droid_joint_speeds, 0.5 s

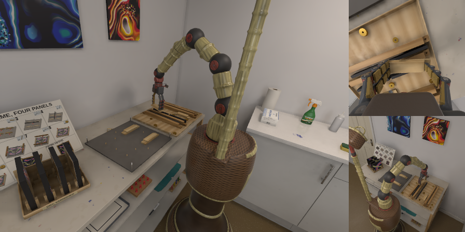R joints 18 25 26 85 0 43 -87, 622 -193 954, 1 -1 -100, 93 -36 1, 101. Torso joints 259. Base. Camera -107 872 1515, 41 -79 -45, -86 -50 10

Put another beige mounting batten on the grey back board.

[-0.37, -0.12, 0.06, 0.14, -0.01, -0.07, 0.93, 0.32, 0.000, 0.000, 0.000, 0.000]
